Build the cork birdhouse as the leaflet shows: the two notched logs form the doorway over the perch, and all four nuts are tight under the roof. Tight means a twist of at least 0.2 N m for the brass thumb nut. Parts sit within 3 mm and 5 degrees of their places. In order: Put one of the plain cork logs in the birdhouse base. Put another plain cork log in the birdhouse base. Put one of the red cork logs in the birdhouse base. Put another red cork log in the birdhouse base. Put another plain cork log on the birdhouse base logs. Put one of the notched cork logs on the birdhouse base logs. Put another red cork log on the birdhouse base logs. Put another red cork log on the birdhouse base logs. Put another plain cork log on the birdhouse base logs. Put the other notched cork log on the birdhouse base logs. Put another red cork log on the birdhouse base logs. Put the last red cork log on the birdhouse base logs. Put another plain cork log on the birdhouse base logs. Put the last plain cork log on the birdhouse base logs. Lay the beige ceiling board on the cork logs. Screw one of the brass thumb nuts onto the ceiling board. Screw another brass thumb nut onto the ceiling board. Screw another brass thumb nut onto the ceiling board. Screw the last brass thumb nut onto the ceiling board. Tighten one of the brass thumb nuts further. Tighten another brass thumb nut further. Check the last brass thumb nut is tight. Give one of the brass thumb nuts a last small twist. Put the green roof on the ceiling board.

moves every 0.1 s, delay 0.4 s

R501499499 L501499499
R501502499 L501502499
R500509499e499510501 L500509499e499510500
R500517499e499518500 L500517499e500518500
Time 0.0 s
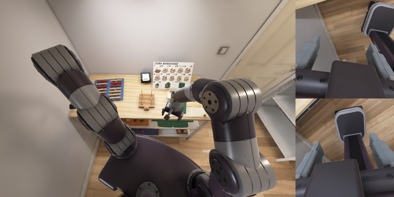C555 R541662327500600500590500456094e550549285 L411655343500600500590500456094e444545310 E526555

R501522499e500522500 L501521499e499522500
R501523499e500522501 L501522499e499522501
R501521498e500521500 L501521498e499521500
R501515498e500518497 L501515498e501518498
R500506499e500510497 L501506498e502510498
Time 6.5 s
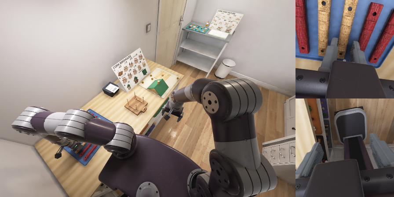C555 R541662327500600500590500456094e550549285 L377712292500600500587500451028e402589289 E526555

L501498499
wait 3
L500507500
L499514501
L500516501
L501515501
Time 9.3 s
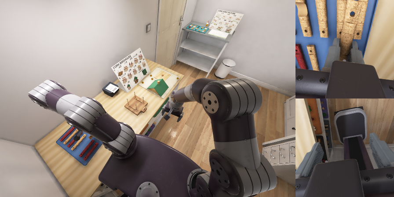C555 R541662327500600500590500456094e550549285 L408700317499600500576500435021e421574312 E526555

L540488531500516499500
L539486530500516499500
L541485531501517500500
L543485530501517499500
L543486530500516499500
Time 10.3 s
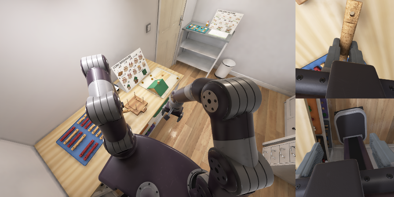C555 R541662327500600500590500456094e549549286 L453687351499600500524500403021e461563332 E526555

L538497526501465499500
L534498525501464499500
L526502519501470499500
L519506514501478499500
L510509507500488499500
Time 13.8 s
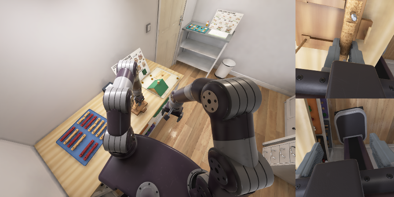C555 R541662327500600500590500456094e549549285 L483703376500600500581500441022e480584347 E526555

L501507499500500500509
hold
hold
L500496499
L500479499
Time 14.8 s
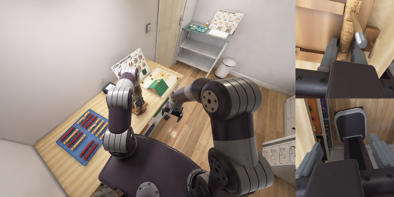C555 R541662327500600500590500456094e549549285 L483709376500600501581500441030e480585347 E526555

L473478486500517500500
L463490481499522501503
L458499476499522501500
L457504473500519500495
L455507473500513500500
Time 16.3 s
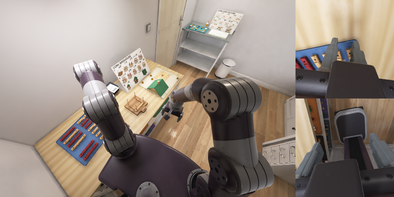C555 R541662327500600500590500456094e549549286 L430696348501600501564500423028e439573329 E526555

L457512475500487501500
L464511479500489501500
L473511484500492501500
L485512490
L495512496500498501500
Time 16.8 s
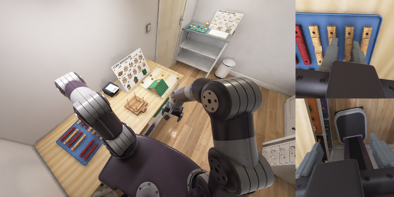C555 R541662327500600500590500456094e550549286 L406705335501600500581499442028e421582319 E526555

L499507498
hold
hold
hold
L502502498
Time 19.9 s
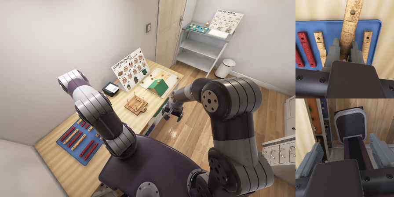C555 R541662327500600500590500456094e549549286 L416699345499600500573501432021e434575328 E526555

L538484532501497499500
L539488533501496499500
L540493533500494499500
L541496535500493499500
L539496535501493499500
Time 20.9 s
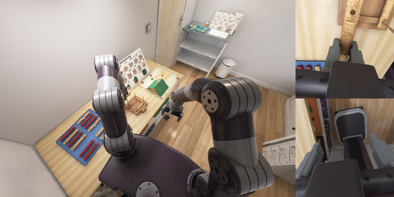C555 R541662327500600500590500456094e549549285 L456684383499600500578501438021e465571343 E526555

L501506501
hold
hold
hold
L500500498
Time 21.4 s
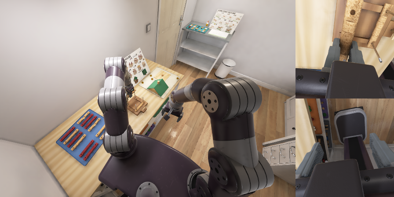C555 R541662327500600500590500456094e549549285 L463689390500600500581500442021e467577347 E526555

L499502498
L499503498
L500504498
L500505498
L501505499
L500504499500500500506
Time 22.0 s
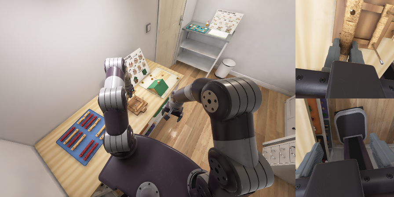C555 R541662327500600500590500456094e549549285 L463689390500600500581500442021e467577347 E526555

L500503498
hold
hold
hold
hold
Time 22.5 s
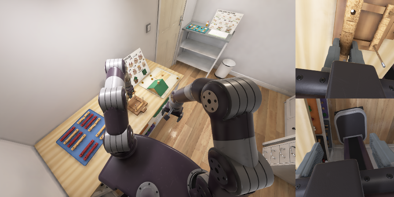C555 R541662327500600500590500456094e549549286 L462692391500600500581500441021e467580348 E526555

hold
L501512498
L501525498
L501531498
L501531499
L501528500
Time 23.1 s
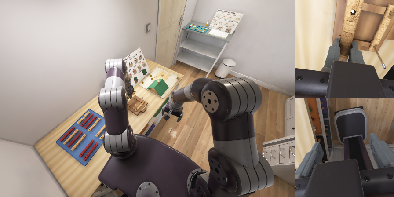C555 R541662327500600500590500456094e549549285 L462693390500600500581500442021e467581348 E526555

L500525500
L500519499
L501514498501500500515
L501507499500500500509
hold
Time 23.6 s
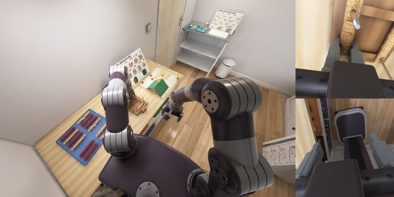C555 R541662327500600500590500456094e549549285 L463710390500600500581500442022e467595352 E526555

hold
L500495498
L500479498
L500461498
L500452498
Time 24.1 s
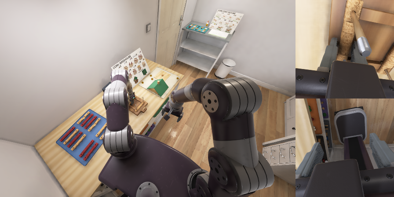C555 R541662327500600500590500456094e549549285 L463715390500600499581500442030e467599353 E526555

L500451498
L495456493500500500500
L487463487
L476478480
L467491473499499500503
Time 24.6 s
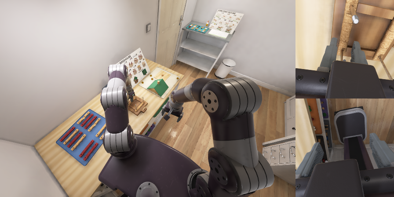C555 R541662327500600500590500456094e549549285 L462699390500600500581500442030e467582349 E526555

L461500467
L458504464499498500497
L459506464
L460507464500499501500
L460507464
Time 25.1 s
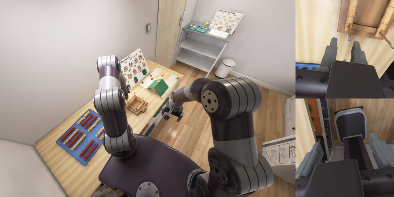C555 R541662327500600500590500456094e549549285 L450686380500600501582500442033e458571340 E526555

L460507465500499501500
L461509465499498501500
L461510466
L460511466500499501500
L459511464500499501500
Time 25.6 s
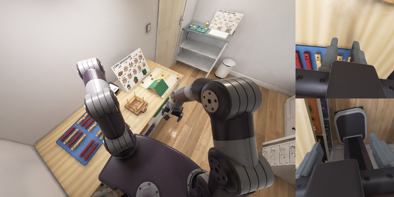C555 R541662327500600500590500456094e549549286 L428690362501600501583500444028e442571332 E526555

L460510464499499501500
L461509465499498501500
L461508466
L461507467500499501500
L460507466500499501500
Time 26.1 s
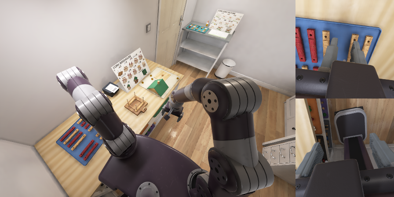C555 R541662327500600500590500456094e550549286 L406696343501600501584500446028e426576322 E526555

L460507466
L460508465499499501500
L462509465499498501500
L462509466
L463509468500499501500
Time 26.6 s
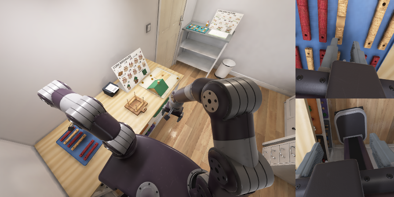C555 R541662327500600500590500456094e550549286 L384701325501600501586500448028e412583309 E526555

L469510473500499501500
L478511480
L487512488
L494511494
L498506498
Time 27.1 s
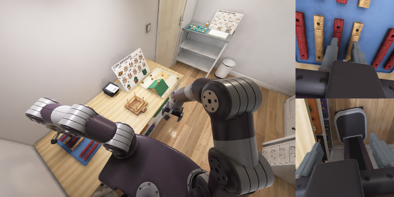C555 R541662327500600500590500456094e550549286 L363707308501600501587499450028e403594296 E526555

L500501499
hold
hold
hold
L501499500500499500500
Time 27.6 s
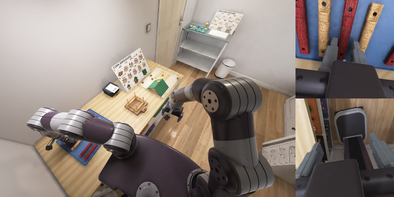C555 R541662327500600500590500456094e550549286 L358712303500600500587500451028e401600294 E526555

L501503500
L501509501
L501513501
L501515500
L501512499
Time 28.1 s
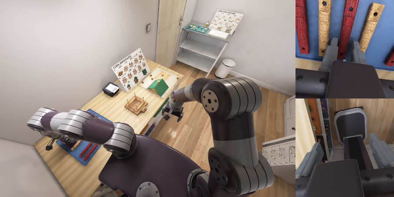C555 R541662327500600500590500456094e550549286 L358712303500600500587500451028e401600294 E526555

L501506499
L500501500500500501491
L501500500
hold
L502499499500500500497
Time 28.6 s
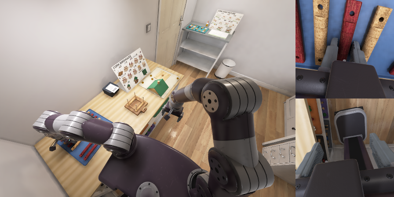C555 R541662327500600500590500456094e550549286 L358720303500600500587500451028e400607295 E526555

L502493500500499500497
L503481501
L512474507500495500500
L527477516500488500500
L538481524500484500500
L543484530500482499500
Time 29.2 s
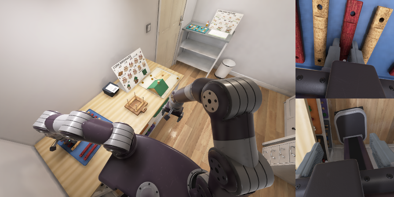C555 R541662327500600500590500456094e550549286 L358718303500600500588500452021e401604295 E526555

L543486531500481499500
L542486530500481499500
L541486530500482499500
L541485530500484499500
L543486530501488499500
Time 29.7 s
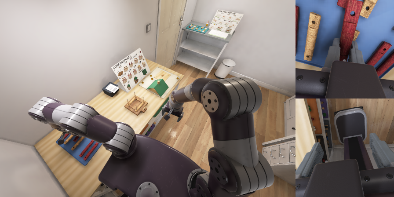C555 R541662327500600500590500456094e550549286 L373708314499600500596501473021e407590302 E526555

L544488529501491499500
L545489529500493499500
L545488529500495499500
L545488529501496499500
L543490530501496499500
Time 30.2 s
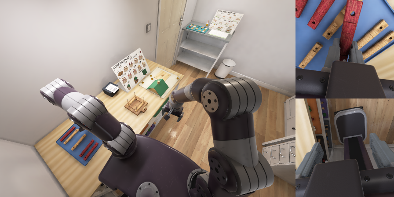C555 R541662327500600500590500456094e550549286 L395700330499600500600501504021e420579315 E526555

L542490529500495499500
L543488528500494499500
L543486529501492499500
L542485532501489499500
L543486533501487499500
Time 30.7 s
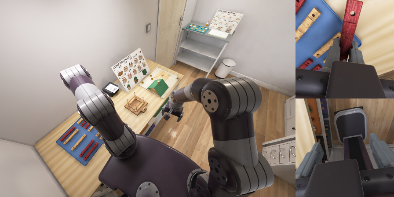C555 R541662327500600500590500456094e549549286 L422694348499600499599501515021e440571329 E526555

L543490532501486499500
L543492530501484499500
L545493529500483499500
L546493530501482499500
L546494532501481499500
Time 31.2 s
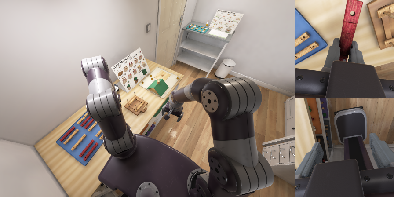C555 R541662327500600500590500456094e549549286 L445687366499600500594501535021e457568336 E526555

L545495532501481499500
L544496531501481499500
L538499526501483499500
L529503519501488499500
L518507512501493499500
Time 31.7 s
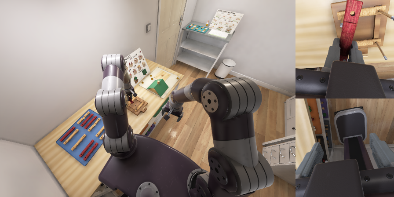C555 R541662327500600500590500456094e549549285 L469684383499600499577501564021e473571343 E526555

L508511505501496499500
L502510501
hold
hold
hold
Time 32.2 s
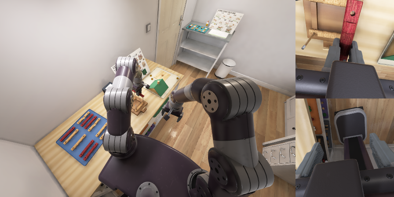C555 R541662327500600500590500456094e549549285 L484686394499600499560501580021e480577347 E526555

L501500499
L501501499
L501503499
L502505498
L502505497
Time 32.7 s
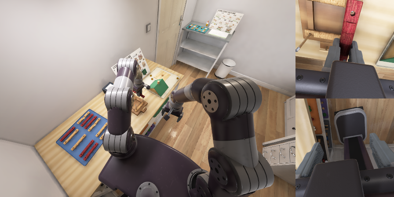C555 R541662327500600500590500456094e549549285 L485689394500600500559500581021e480579348 E526555

L501504498
hold
L500503498499500500508
L500503498499500500506
hold
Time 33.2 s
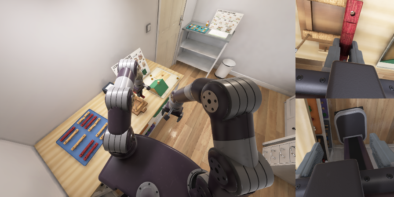C555 R541662327500600500590500456094e549549286 L485691395500600500559500581021e481581349 E526555

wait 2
L501498498
L501495498
L501493499
L501492498
L501494498
hold
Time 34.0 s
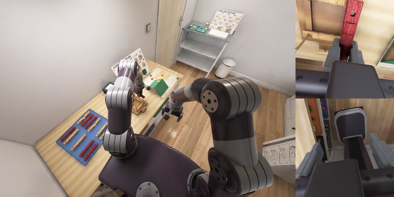C555 R541662327500600500590500456094e549549285 L485691394500600499559500581021e481581349 E526555

hold
hold
L499500499500499500500
L498501498
L499504498
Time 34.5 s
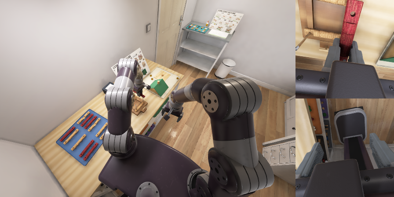C555 R541662327500600500590500456094e549549285 L485689394500600499559500581021e481579348 E526555

L500506499
L500506500
L500504499501500500500
L500503498
L500503498
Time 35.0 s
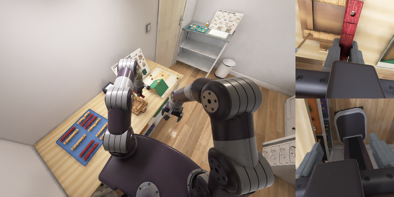C555 R541662327500600500590500456094e549549285 L485691394500600499558501581021e480580349 E526555

hold
hold
hold
L500511499
L500523499
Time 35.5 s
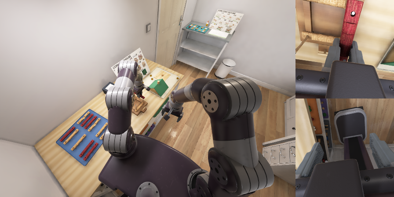C555 R541662327500600500590500456094e549549285 L485693394500600500558500581021e480582349 E526555

L500527499
L500526499
L499525498
L499523498
L500517498
L501512498501500500515
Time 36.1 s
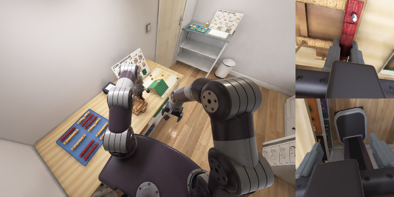C555 R541662327500600500590500456094e549549285 L484703394500600499558501581021e481592352 E526555

L500506498500500500509
hold
hold
L501495499
L501478498
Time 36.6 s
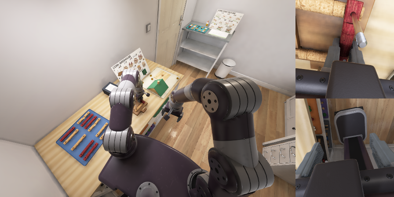C555 R541662327500600500590500456094e549549285 L484714394500600500558500581037e481600354 E526555

L500459498
L500450498
L498450497500501501500
L489459493500504501500
L478471488499508500500
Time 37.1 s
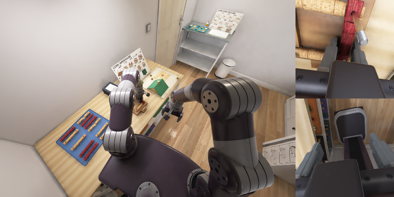C555 R541662327500600500590500456094e549549285 L484708394500600500558500581030e480591352 E526555

L466484481499513500500
L458493476499517500503
L454497474499519500500
L452499474500519501500
L450502474500519501500
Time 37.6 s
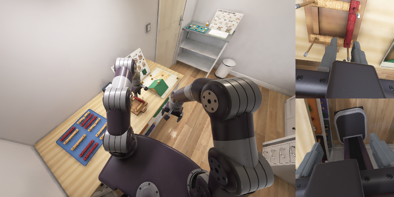C555 R540662327500600500590500456094e549549285 L477687391500600501565500576030e474574345 E526555

L451505474499519501503
L451507474499519501503
L451510472500519501495
L451512471500519501500
L451512470500519501500
